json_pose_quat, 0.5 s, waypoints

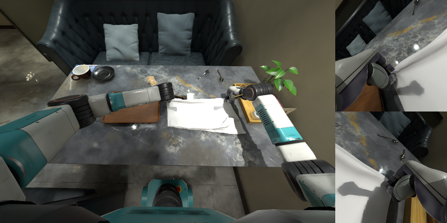R 547 -362 13, 1 0 -100, 100 0 1, 0, tips 17 42 118, 20 56 121, 7 54 121, -8 29 71, -17 30 62. L 537 -1 13, 0 -1 -100, -100 0 0, 0, tips 17 -43 119, 21 -58 122, 3 -54 121, -9 -30 73, -16 -30 63. Camera 114 1 563, 53 1 -85, 2 -100 0
{"right": {"position": [0.547, -0.362, 0.013], "rotation": [0.004, 0.707, 0.707, 0.001], "gripper": 0.000, "thumb": [0.017, 0.042, 0.118], "index": [0.020, 0.056, 0.121], "middle": [0.007, 0.054, 0.121], "ring": [-0.008, 0.029, 0.071], "little": [-0.017, 0.030, 0.062]}, "left": {"position": [0.537, -0.001, 0.013], "rotation": [0.001, 0.707, -0.707, 0.004], "gripper": 0.000, "thumb": [0.017, -0.043, 0.119], "index": [0.021, -0.058, 0.122], "middle": [0.003, -0.054, 0.121], "ring": [-0.009, -0.030, 0.073], "little": [-0.016, -0.030, 0.063]}}

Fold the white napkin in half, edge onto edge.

{"right": {"position": [0.546, -0.362, 0.008], "rotation": [0.002, 0.707, 0.707, -0.002], "thumb": [0.016, 0.040, 0.120], "index": [0.023, 0.052, 0.121], "middle": [0.006, 0.052, 0.122], "ring": [-0.009, 0.029, 0.066], "little": [-0.017, 0.031, 0.061]}, "left": {"position": [0.537, 0.001, 0.008], "rotation": [0.001, 0.708, -0.706, 0.001], "thumb": [0.016, -0.042, 0.120], "index": [0.023, -0.055, 0.121], "middle": [0.006, -0.052, 0.122], "ring": [-0.009, -0.028, 0.066], "little": [-0.016, -0.031, 0.059]}}
